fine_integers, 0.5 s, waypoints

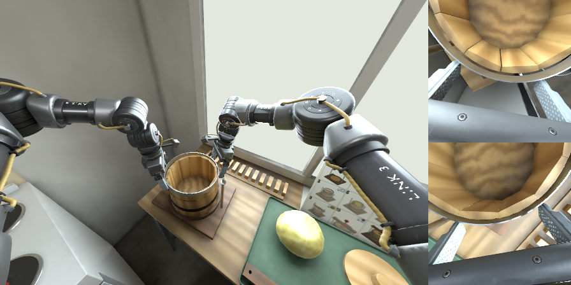R 581 35 197, -10 21 -97, 92 38 -1, 107. L 492 247 213, 4 -8 -100, -92 -39 -1, 107. Base. Camera 136 8 682, 78 7 -62, 9 -100 0
58057,3521,19666,-16293,-24396,-1829,10700,49159,24722,21286,25804,-17076,1210,10749,0,0,0

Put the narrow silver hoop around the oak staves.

57396,4617,19483,-16162,-24137,-1515,10566,49282,23878,20793,25253,-16666,1465,10627,1,0,5
